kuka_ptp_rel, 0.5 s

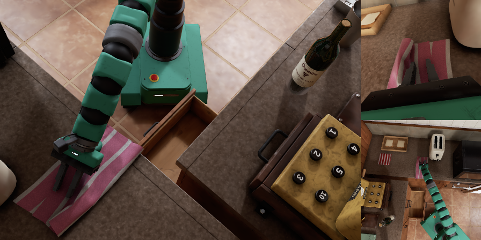R joints 23 27 -2 3 -16 12 -160, 919 -360 920, 70 -40 -59, -50 -87 0, 26. Torso joints 246. Camera 1171 -200 1874, -41 14 -90, 8 99 12

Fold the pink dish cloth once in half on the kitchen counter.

PTP_REL {A1 0.05, A2 0.35, A3 -0.12, A4 -0.39, A5 -0.11, A6 0.18, A7 0.09}
